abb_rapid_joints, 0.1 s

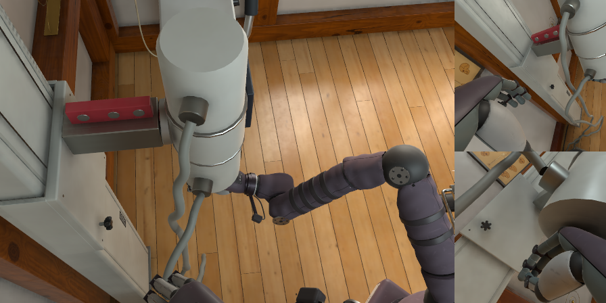R joints 10 43 15 112 -39 -62 -9, 748 -55 974, 74 50 -45, 37 26 89, 0, tips 14 48 136, 22 43 139, 4 47 141, -12 46 136, -27 49 121. L joints -40 7 5 48 -40 104 20, 441 215 1462, 0 0 -100, -100 0 0, 114, tips 15 24 137, 21 -109 141, 4 -109 140, -13 -110 136, -28 -111 118. Torso joints 472. Camera 377 258 2114, 28 -36 -89, -78 -63 1
T_ROB_R: MoveAbsJ [10.0,43.4,14.7,112.0,-39.1,-62.3,-9.1], vmax, fine, tool0;
T_ROB_R: g_MoveTo 0.0;
T_ROB_R: Set_thumb [13.5,47.8,136.1];
T_ROB_R: Set_index [21.5,43.2,139.3];
T_ROB_R: Set_middle [3.5,46.6,141.0];
T_ROB_R: Set_ring [-12.5,46.2,136.2];
T_ROB_R: Set_little [-27.2,48.7,121.0];
T_ROB_L: MoveAbsJ [-40.0,6.7,4.5,48.3,-39.9,103.5,20.4], vmax, fine, tool0;
T_ROB_L: g_MoveTo 114.2;
T_ROB_L: Set_thumb [15.0,24.4,137.4];
T_ROB_L: Set_index [21.0,-109.2,140.6];
T_ROB_L: Set_middle [4.0,-109.3,140.5];
T_ROB_L: Set_ring [-12.5,-110.0,135.9];
T_ROB_L: Set_little [-28.1,-111.1,118.1];
Set_torso [472.2];

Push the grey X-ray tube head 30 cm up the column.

T_ROB_R: MoveAbsJ [9.8,42.2,14.6,112.0,-39.2,-60.4,-8.0], vmax, fine, tool0;
T_ROB_R: Set_thumb [17.5,63.8,128.1];
T_ROB_R: Set_index [18.5,32.2,133.3];
T_ROB_R: Set_middle [4.5,37.6,136.0];
T_ROB_R: Set_ring [-12.4,46.7,136.1];
T_ROB_L: MoveAbsJ [-40.0,6.5,4.5,48.6,-39.9,103.4,20.5], vmax, fine, tool0;
